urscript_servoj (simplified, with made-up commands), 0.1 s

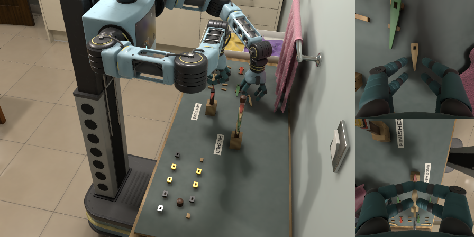R joints 94 13 -94 106 92 -86 -92, 365 33 189, 1 0 -100, -100 -7 -1, 0, tips 19 -6 108, 19 7 108, -19 10 109, -19 -10 108. L joints 75 38 -94 84 -101 76 66, 514 184 54, 0 0 -100, 95 31 0, 27, tips 19 22 131, 19 -21 131, -19 -21 131, -19 21 131. Torso joints 709. Base. Camera 527 -1064 976, -20 73 -66, 96 27 2
right: servoj([1.6322, 0.2333, -1.6440, 1.8443, 1.6024, -1.4970, -1.6077])
right: rq_move(255)
right: set_thumb([0.019, -0.006, 0.108])
right: set_index([0.019, 0.007, 0.108])
right: set_middle([-0.019, 0.010, 0.109])
right: set_ring([-0.019, -0.010, 0.108])
left: servoj([1.3149, 0.6648, -1.6467, 1.4747, -1.7571, 1.3208, 1.1595])
left: rq_move(194)
left: set_thumb([0.019, 0.022, 0.131])
left: set_index([0.019, -0.021, 0.131])
left: set_middle([-0.019, -0.021, 0.131])
left: set_ring([-0.019, 0.021, 0.131])
set_torso([0.709])
set_base([0.000, 0.000, 0.0000])

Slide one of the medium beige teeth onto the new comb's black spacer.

right: servoj([1.6252, 0.2320, -1.6514, 1.8457, 1.5934, -1.4902, -1.6046])
right: set_thumb([0.019, -0.005, 0.107])
right: set_index([0.019, 0.004, 0.106])
right: set_middle([-0.019, 0.006, 0.106])
right: set_ring([-0.019, -0.007, 0.106])
left: set_middle([-0.019, -0.022, 0.131])
set_base([0.000, 0.000, -0.0002])
